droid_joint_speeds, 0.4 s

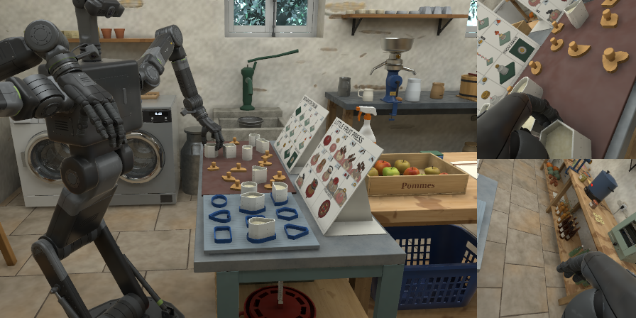R joints 138 84 -107 123 -93 84 -141, 369 -360 363, 0 0 -100, 100 0 0, 96, tips 15 -12 123, 21 106 124, 4 106 125, -13 107 122, -28 104 102. L joints 28 123 -105 113 60 25 22, 102 557 58, 0 0 -100, -100 3 0, 50, tips 15 -13 124, 24 -78 126, 6 -78 125, -10 -40 59, -21 -41 54. Torso joints 379. Base. Camera 1005 -965 587, -42 85 -32, 89 45 0

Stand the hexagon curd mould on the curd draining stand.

[0.00, 0.00, 0.00, 0.00, 0.00, 0.00, 0.00, 0.00, 0.000, 0.000, 0.000, 0.000, 0.000, 0.000, 0.000, 0.000, 0.000, 0.000, 0.000, 0.000, 0.000, 0.000, 0.000, -0.33, 0.34, 0.27, 0.15, -0.19, 0.16, 0.35, 0.63, 0.000, 0.000, 0.000, 0.000, 0.000, 0.000, 0.000, 0.000, 0.000, -0.002, -0.004, -0.005, -0.001, -0.002, -0.006, 0.000, 0.000, 0.000, 0.000]
